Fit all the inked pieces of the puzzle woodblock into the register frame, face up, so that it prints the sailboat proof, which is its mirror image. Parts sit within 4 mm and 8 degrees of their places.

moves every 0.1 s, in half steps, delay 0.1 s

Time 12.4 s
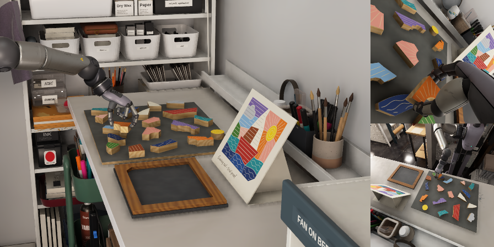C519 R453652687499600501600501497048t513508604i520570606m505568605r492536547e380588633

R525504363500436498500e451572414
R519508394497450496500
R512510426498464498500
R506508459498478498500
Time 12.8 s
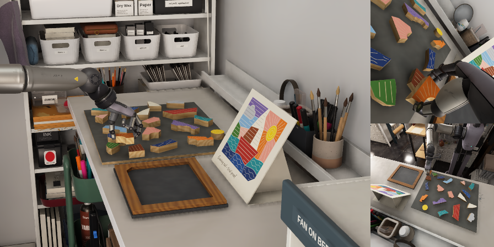C519 R457653664499600501594500533048t513508604i520570606m505568605r492536547e372599617

hold
hold
hold
hold
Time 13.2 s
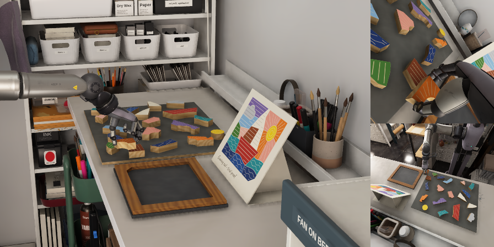C519 R458654659500600500591500542048t513508604i520570606m505568605r492536547e371601615

hold
B503498499
B513494497
B527488493
B539482490
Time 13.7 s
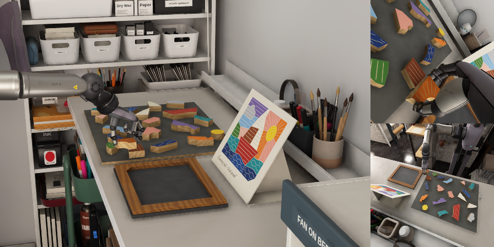C519 R459653658501600500591500542048t513508604i520570606m505568605r492536547e373601614

B547478488
B550476487
B550476487
B545479489
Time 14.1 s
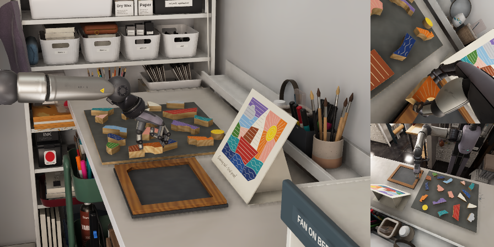C519 R480654650500600500592500539048t513508604i520570606m505568605r492536547e391601610

B536483491
B524489494
B511495497
hold
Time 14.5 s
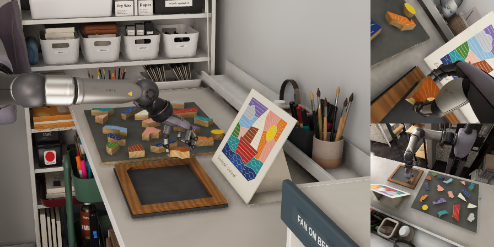C519 R497655644500600500593500536048t513508604i520570606m505568605r492536547e406601606

hold
hold
hold
hold
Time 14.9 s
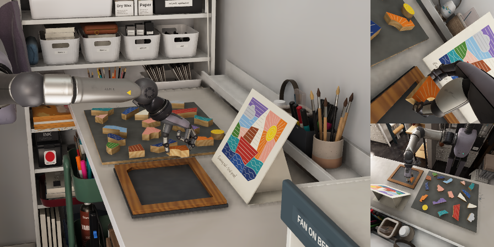C519 R496654644500600500593500536048t513508604i520570606m505568605r492536547e407601606

hold
hold
R500510500
R502524500498500498500
